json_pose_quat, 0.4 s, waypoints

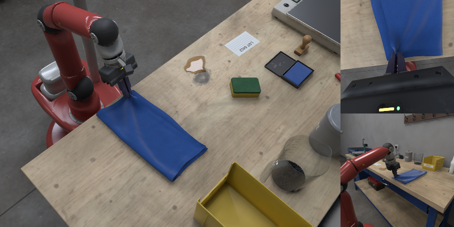R 413 -14 934, 32 2 -95, 7 -100 0, 4. Camera 925 -411 1778, -35 43 -83, 72 69 6
{"arm": {"position": [0.413, -0.014, 0.934], "rotation": [0.004, -0.986, -0.034, -0.163], "gripper": 0.004}}

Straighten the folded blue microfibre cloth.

{"arm": {"position": [0.412, -0.015, 0.932], "rotation": [0.005, -0.986, -0.033, -0.163], "gripper": 0.000}}
